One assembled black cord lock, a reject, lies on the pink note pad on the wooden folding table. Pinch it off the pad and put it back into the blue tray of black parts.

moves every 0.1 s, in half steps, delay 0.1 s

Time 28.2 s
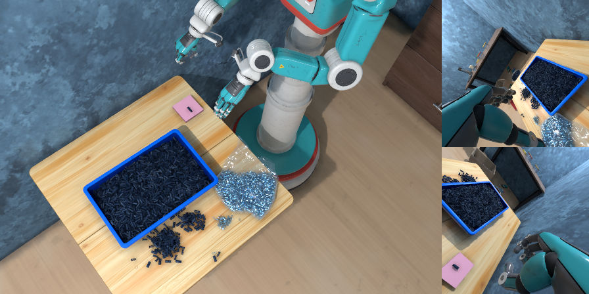C562 R482757456499600500418499442004t511521571i512540571m504529548r493526544l486526539e531716507 L510739411499600501578501563063t510508581i514431582m503430583r492430580l481431568e577713420

Rt499491503i498510504m500500501r500500501l500500501
Rr500500501l500500501
hold
R503498503
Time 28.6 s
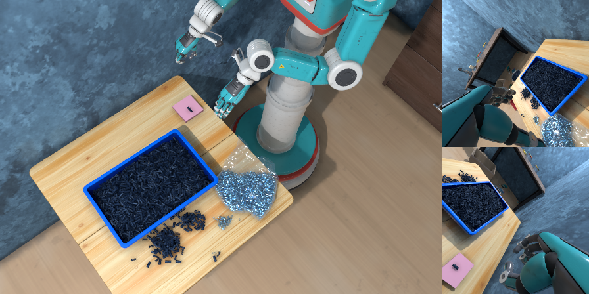C562 R482757456499600500418499442009t511518572i511545572m504529549r493526544l486526539e531716507 L510739411499600501578501563063t510508581i514431582m503430583r492430580l481431568e577713420

Rt500499500
hold
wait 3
R503504500 L501504501
R503512500e502516496 L501514501e497518508
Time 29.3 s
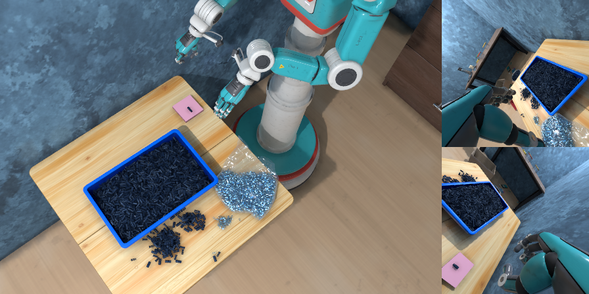C562 R482757456499600500418499442011t511516572i511546573m504529549r494526544l486526539e531716508 L510739411499600501578501563063t510508581i514431582m503430583r492430580l481431568e577713420

R501524501e502530496 L503526500e497534511
R501534501e500540497 L503534500e495544510
R503542500e500542497 L501540501e497546508
R503550500e499544496 L501550501e498546510
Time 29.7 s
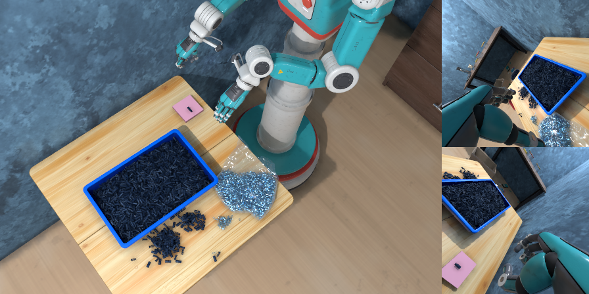C562 R483764456499600500418499442011t511516572i511546573m504529549r494526544l486526539e532721507 L510746411499600501578500563063t510508581i514431582m503430583r492430580l481431568e577719422

R501552501e499542496 L503552500e498546510
R501544501e499542496 L503546500e498544507
R501540501e499542496 L501540501e496544504
R501540501e499542496 L501540501e496544504
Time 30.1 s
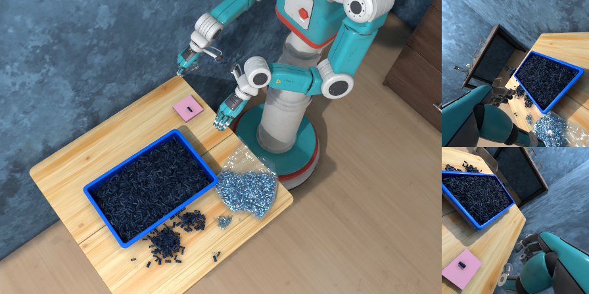C562 R483774456500600500418499442011t511516572i511546573m504529549r494526544l486526539e532731507 L510757411499600501578501563063t510508581i514431582m503430583r492430580l481431568e577729424

R503540500e497542497 L503542500e496544504
R503538500e497542497 L503540500e497544503
R501540501501500499500e497542497 L501540501e496544504
R501540501e497542497 L501538501e494544503
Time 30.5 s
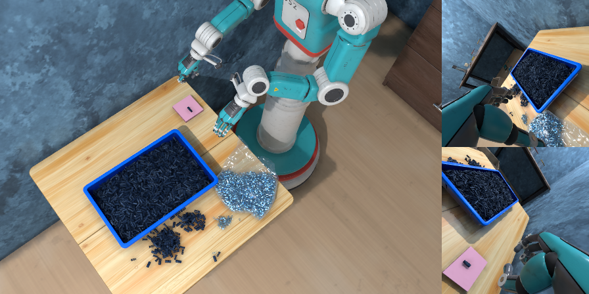C562 R483782456499600500418499442011t511516572i511546573m504529549r494526544l486526539e532740507 L510765411499600501577500563063t510508581i514431582m503430583r492430580l481431568e577739425

R501540501e500542497 L501540501e494544503
R503542500e500542497 L503542500e496544504
R503540500e499542499 L503540500e496544504
R501538501e499542499 L500538500e494544503
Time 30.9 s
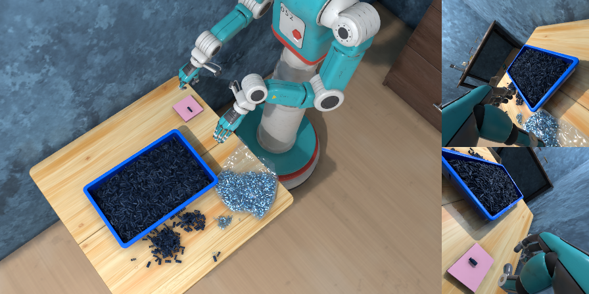C562 R483791457500600500418500442011t511516572i511546573m504529549r494526544l486526539e533749506 L510774411499600501577500563063t510508581i514431582m503430583r492430580l481431568e577748426

R500540500e499542499 L500540500e494544503
R501542499e499542496 L503542500e497544503
R503540500e500542497 L503540500e497544503
R501540501e500542497 L501540501e496544504
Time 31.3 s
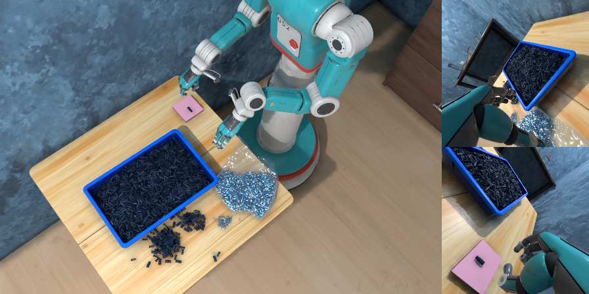C562 R483801456500600500418500442011t511516572i511546573m504529549r494526544l486526539e533758506 L510784411499600501577501563063t510508581i514431582m503430583r492430580l481431568e576758427

R501540501e499542499 L501540501e494544505
R500540500e499542499 L501540501e495544507
R500538500e499542499 L503538500e495544507
R500530500499500501500e499542499 L503530500e494544505
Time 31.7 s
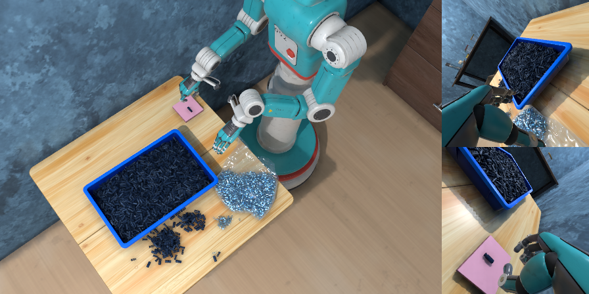C562 R483810456500600500418500442011t511516572i511546573m504529549r494526544l486526539e533767506 L510793411499600501577500563063t510508581i514431582m503430583r492430580l481431568e576768428

R503520500e500536500 L500520500e491536505
R503512500e500520497 L500510500e493520507
hold
R500500500
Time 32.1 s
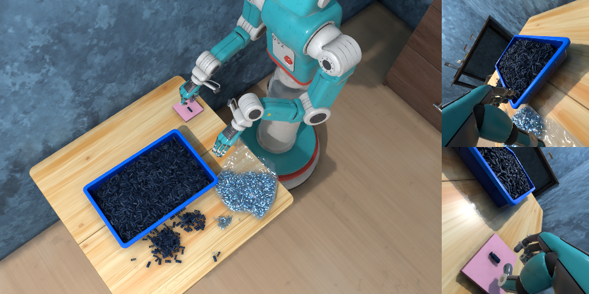C562 R483814456500600500418500442011t511516572i511546573m504529549r494526544l486526539e533774506 L510796411499600501577501563063t510508581i514431582m503430583r492430580l481431568e575775430

hold
hold
R501522499e490500501
R500542497500498500500e480500502
R499544499e482500498
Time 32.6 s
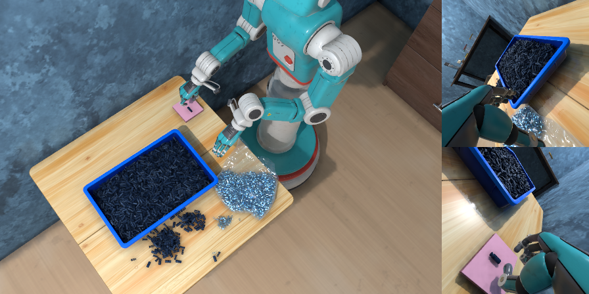C562 R483816456500600500418500442011t511516572i511546573m504529549r494526544l486526539e532774506 L510796411499600501578501563063t510508581i514431582m503430583r492430580l481431568e575775430

R497536500500498500500e488502492
R500526500
R501514501
R503506500
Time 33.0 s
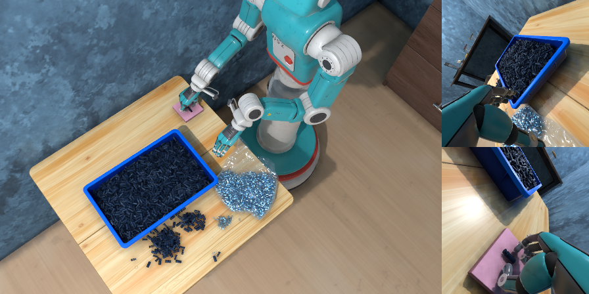C562 R482824456500600500419500441011t511516572i511546573m504529549r494526544l486526539e530774506 L510797411499600501577501563063t510508581i514431582m503430583r492430580l481431568e575775430

hold
hold
Rt501505500i501496501
R501500501
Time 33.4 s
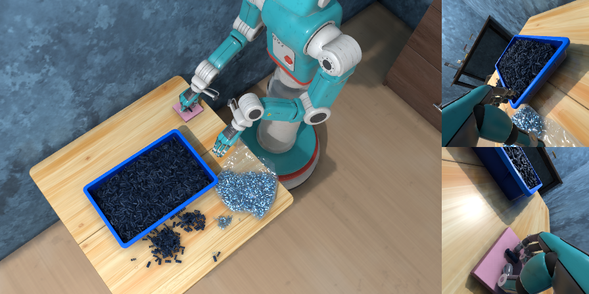C562 R482825456500600500419500441011t511516572i511546572m504529549r494526544l486526539e530774505 L510797411499600501578501563063t510508581i514431582m503430583r492430580l481431568e575775430

Ri500496500
Rt500502500i500495500
hold
Rt500501500i501496501
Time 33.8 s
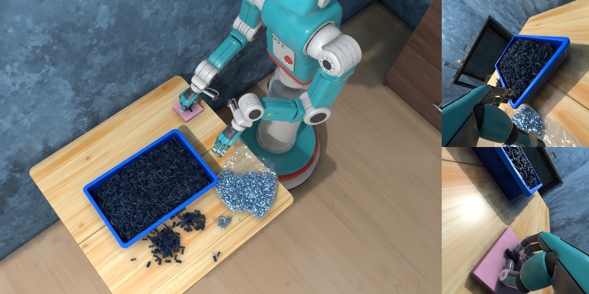C562 R482825456500600500419500441004t512521572i512541572m504529549r494526544l486526539e530774505 L510797411499600501577501563063t510508581i514431582m503430583r492430580l481431568e575775430

Rt500502500i501496501
Rt500503500i500496500
Rt500500499i500499500
Rt500503498i500497498m500500499r500500499
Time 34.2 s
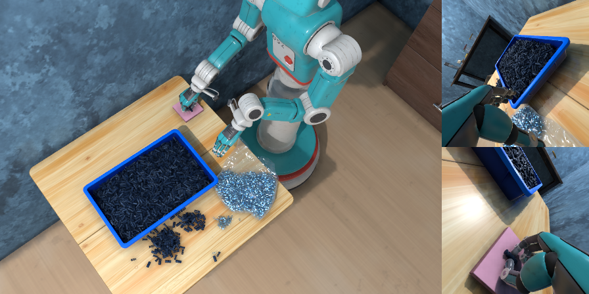C562 R482825456500600500419500441001t511522572i512537573m504529549r494526544l486526539e530774505 L510797411499600501578501563063t510508581i514431582m503430583r492430580l481431568e575775430

Rt501505497i501496497m500500498r500500498l501500498
Ri501495498
R500492500m500500498r500500498
R500484500m500500498r500500498l500500498
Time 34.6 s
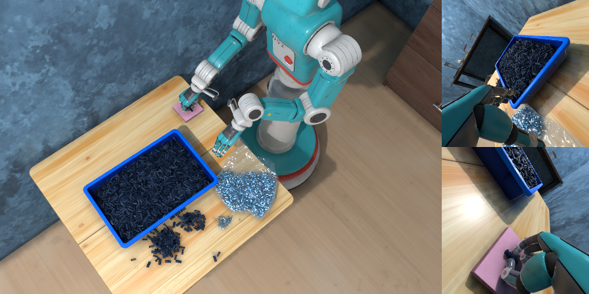C562 R482825456500600500419500441000t512523571i513536572m504529547r494526542l486526538e530774505 L510797411499600501578501563063t510508581i514431582m503430583r492430580l481431568e575775430

R501478501m500500498
R503474500m500500498r500500498
R501468499
R500464500
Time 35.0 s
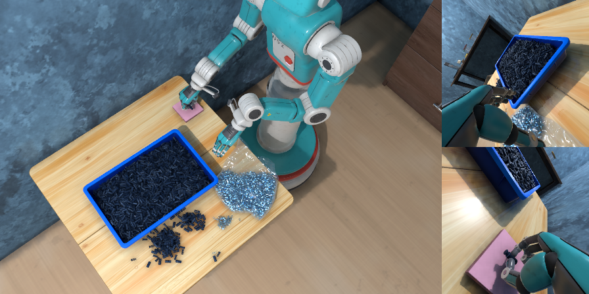C562 R482822456500600500419500441000t512523571i513536573m504529545r494526540l486526536e530774507 L510797411499600501578501563063t510508581i514431582m503430583r492430580l481431568e575775430

R501464501m500500498r500501499l500501499
R501466501
R501478499
R501492499
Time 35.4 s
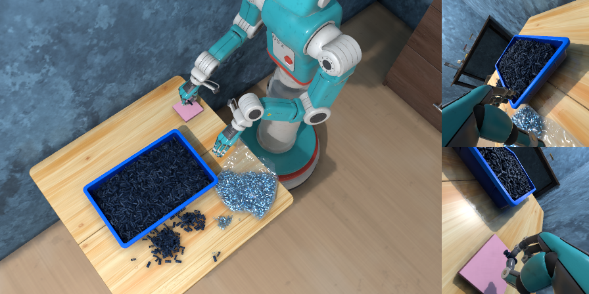C562 R482813456500600500419500441000t512523571i513536573m504529543r494527539l486527535e530773508 L510797411499600501578501563063t510508581i514431582m503430583r492430580l481431568e575775430

hold
hold
R492482477
R485466448
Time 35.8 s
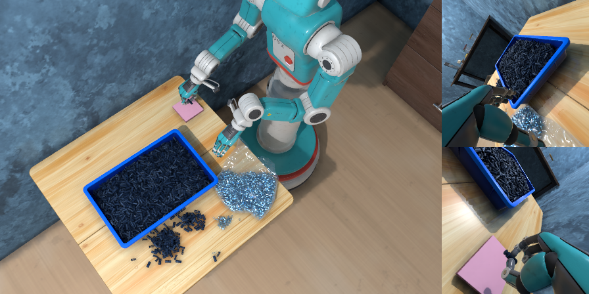C562 R482813456500600500419500441000t512523571i513536573m504529542r494527538l486527535e530773508 L510797411499600501578501563063t510508581i514431582m503430583r492430580l481431568e575775430

R476462424e446504441
R471466410e426494435
R468472404e426486426
R470480403500502500500e431476419
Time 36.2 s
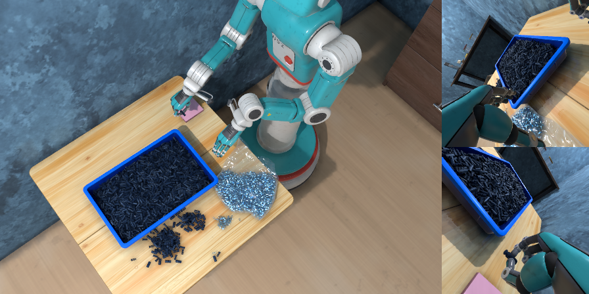C562 R476805438500600500419500441000t512523571i513536573m504529542r494527538l486527535e520774497 L510797411499600501578501563063t510508581i514431582m503430583r492430580l481431568e575775430

R469494401e434466417
R470508405e450458413
R477530428499502501500
R486550456
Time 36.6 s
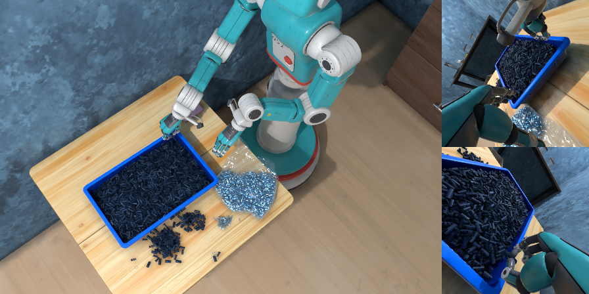C562 R469805417500600501418500442000t512523571i513536573m504529542r494527538l486527535e507767479 L510797411499600501577500563063t510508581i514431582m503430583r492430580l481431568e575775430

R498548480
R502534496t501505499i501495497r500501499
R501518501
hold
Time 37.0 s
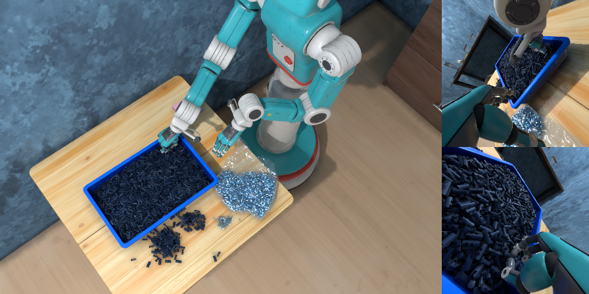C562 R468814413500600500418500443000t512523571i513536573m504529542r494527538l486527535e507763470 L510797411499600501578501563063t510508581i514431582m503430583r492430580l481431568e575775430

hold
R503498503
hold
hold
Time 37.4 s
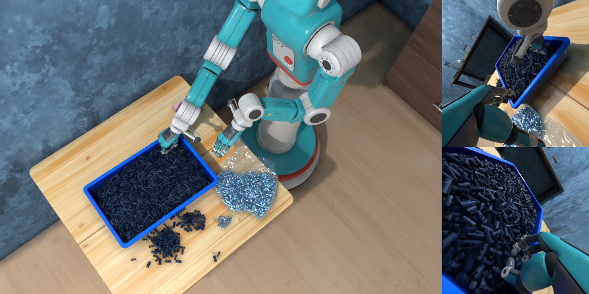C562 R468815413500600500418500443000t512524572i514536573m504529542r494528538l486527535e507763469 L510797411499600501577501563063t510508581i514431582m503430583r492430580l481431568e575775430

hold
Rt500505498m500500501
Rt499501499i499499499m500500503r500499502l500500501
Rt499496500i498505500m500500504r500499504l501498502
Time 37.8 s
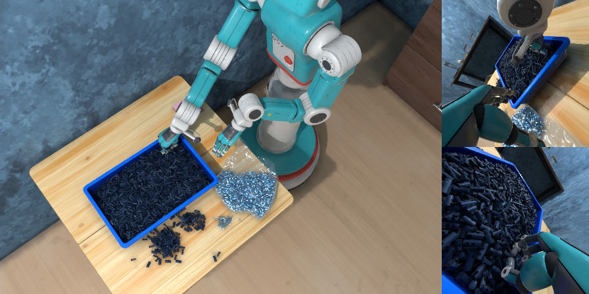C562 R468815413500600500418500443000t512524572i514536573m504529543r494528538l486527535e507763469 L510797411499600501578501563063t510508581i514431582m503430583r492430580l481431568e575775430

Rt499493500i498509500m500501505r500499503l500499504
Ri498509500m500500504
Ri499505500r500500501
Rr500500501l500500501
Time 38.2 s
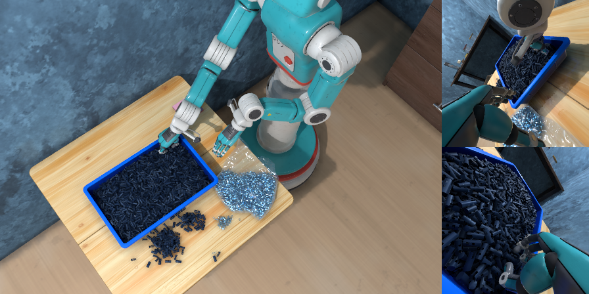C562 R468815413500600500418500443010t511517572i511544573m504529548r494527541l486526538e507763469 L510797411499600501578501563063t510508581i514431582m503430583r492430580l481431568e575775430

Rr500500502
R503488503
R503466503
R504440504t500491500i499509500
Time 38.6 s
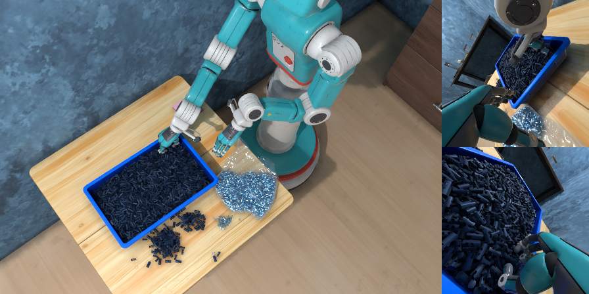C562 R468814413500600500418500443011t511516572i511545573m504529549r494527543l486526539e507763470 L510797411499600501578501563063t510508581i514431582m503430583r492430580l481431568e575775430

R510418507t499487500i498513500e486502524
R515412511i499511500e473496527
R521420514e469490526
R521442514t500498500e480492516
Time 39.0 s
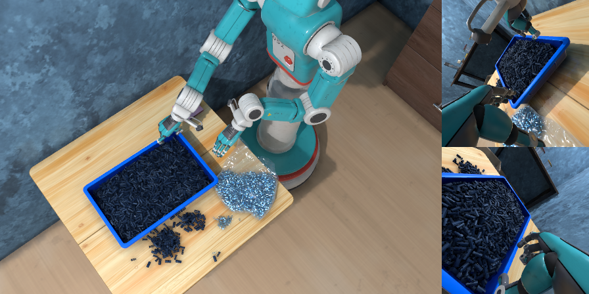C562 R470797415499600500418499443029t510505572i510557573m504529549r494527543l486526539e504764475 L510797411499600501578501563063t510508581i514431582m503430583r492430580l481431568e575775430

R512470508
hold
hold
hold
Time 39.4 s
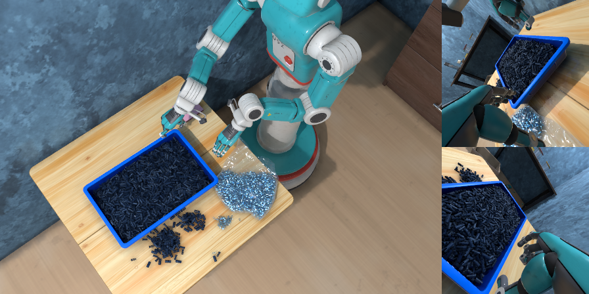C562 R472791416500600500418500443030t510504572i510558573m504529549r494527543l486526539e501763478 L510797411499600501578501563063t510508581i514431582m503430583r492430580l481431568e575775430

R501498501
hold
hold
hold
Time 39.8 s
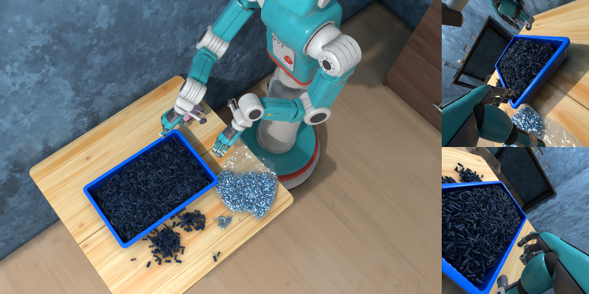C562 R472791416500600500418500443030t510504572i510558573m504529549r494527543l486526539e501763478 L510797411499600501578501563063t510508581i514431582m503430583r492430580l481431568e575775430

hold
hold
hold
hold
hold
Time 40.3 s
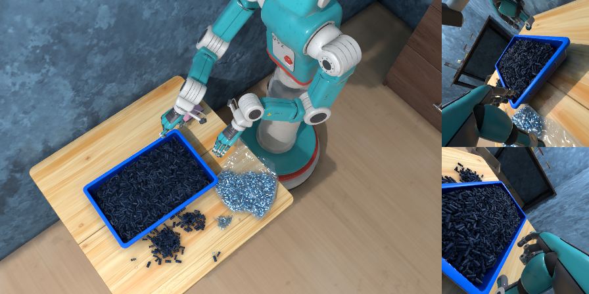C562 R472791416500600500418500443030t510504572i510558573m504529549r494527543l486526539e501763478 L510797411499600501578501563063t510508581i514431582m503430583r492430580l481431568e575775430

hold
hold
hold
hold
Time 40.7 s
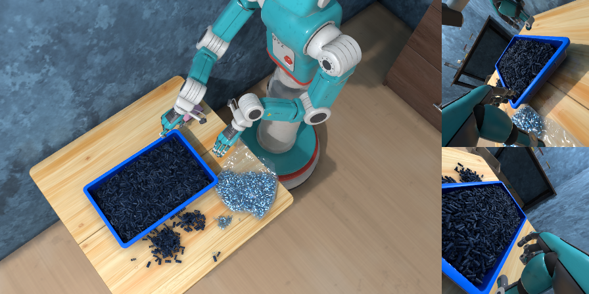C562 R472791416500600500418500443030t510504572i510558573m504529549r494527543l486526539e501763478 L510797411499600501578501563063t510508581i514431582m503430583r492430580l481431568e575775430

hold
hold
hold
hold
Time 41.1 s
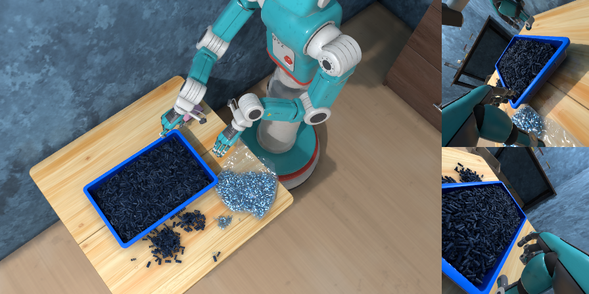C562 R472791416500600500418500443030t510504572i510558573m504529549r494527543l486526539e501763478 L510797411499600501578501563063t510508581i514431582m503430583r492430580l481431568e575775430

done
